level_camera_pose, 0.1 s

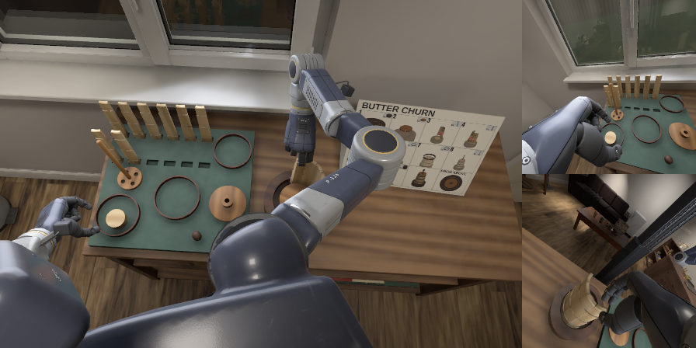R 117 905 438, 2 100 -2, -6 -2 -100, 17, tips 15 29 125, 24 61 126, 6 62 125, -10 42 56, -22 42 51. L -390 829 237, 37 91 19, 46 0 -89, 29, tips 15 -16 124, 15 -77 126, 6 -43 74, -10 -40 66, -21 -39 59. Base. Camera 1195, 0 92 39, 100 0 0
R529726359502600498494498400017t500500500i500500500m500500500r500500500l500500500 L403707309537591519546500411029t500500500i500500500m500500500r500500500l500500500 B500500500

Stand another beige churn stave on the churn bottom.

R529715359501600498494498400032t500493500i499510500m500507500r500498506l500499504 Ll501500500
